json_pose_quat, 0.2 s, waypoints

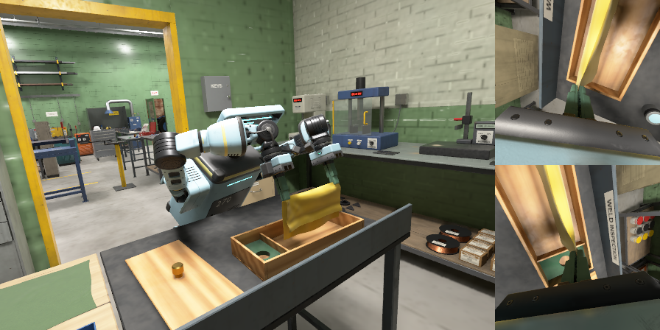R 586 -217 187, 37 -12 -92, 88 -26 39, 2. L 650 -4 189, 38 -12 -92, -88 27 -40, 2. Base. Camera 1034 -869 463, -66 72 -21, 75 66 -8
{"right": {"position": [0.586, -0.217, 0.187], "rotation": [0.161, 0.786, 0.586, 0.117], "gripper": 0.002}, "left": {"position": [0.650, -0.004, 0.189], "rotation": [0.119, -0.584, 0.787, -0.163], "gripper": 0.002}, "base": [0.000, 0.000, 0.000]}

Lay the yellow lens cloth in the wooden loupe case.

{"right": {"position": [0.620, -0.228, 0.165], "rotation": [0.194, 0.778, 0.580, 0.143], "gripper": 0.000}, "left": {"position": [0.684, -0.015, 0.167], "rotation": [0.145, -0.578, 0.779, -0.196], "gripper": 0.005}}
